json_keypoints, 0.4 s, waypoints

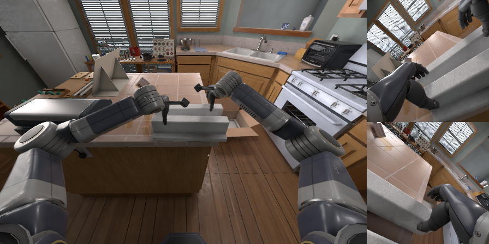R 685 -142 1045, 24 0 -97, 97 0 24, 80, tips 14 0 124, 21 94 126, 4 94 125, -13 94 122, -27 94 107. L 579 83 1046, 24 0 -97, -97 0 -24, 80, tips 15 1 125, 21 -94 126, 4 -94 125, -13 -95 122, -27 -92 108. Base. Head 0 41. Camera 120 0 1403, 75 0 -66, 0 -100 0
{"right": {"points": [656.8, -141.9, 1161.5, 636.9, -142.4, 1033.1, 733.7, -142.1, 1056.8], "thumb": [14.4, -0.4, 124.2], "index": [21.0, 94.1, 125.6], "middle": [3.6, 94.4, 125.3], "ring": [-12.9, 94.3, 121.7], "little": [-27.2, 94.1, 107.4]}, "left": {"points": [550.3, 82.7, 1162.3, 530.8, 82.8, 1033.8, 627.5, 83.3, 1057.8], "thumb": [15.1, 0.8, 124.7], "index": [20.8, -93.9, 125.6], "middle": [3.6, -93.7, 125.3], "ring": [-12.7, -94.8, 121.7], "little": [-26.9, -92.1, 108.1]}, "base": [0.0, 0.0, 0.000], "head": [0.001, 0.721]}

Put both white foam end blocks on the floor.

{"right": {"points": [659.0, -141.2, 1116.3, 639.8, -141.7, 987.8, 736.4, -140.5, 1012.0], "thumb": [14.6, 0.5, 124.2], "index": [20.9, 93.7, 125.5], "middle": [3.7, 93.7, 125.3], "ring": [-12.8, 93.6, 121.7], "little": [-27.5, 95.7, 107.1]}, "left": {"points": [550.7, 80.6, 1116.7, 531.4, 80.4, 988.2, 628.4, 80.9, 1012.5], "index": [20.7, -93.2, 125.5], "middle": [3.7, -93.8, 125.3], "ring": [-12.6, -94.2, 121.7], "little": [-27.7, -95.6, 106.2]}, "base": [0.0, -0.3, 0.000], "head": [0.001, 0.720]}
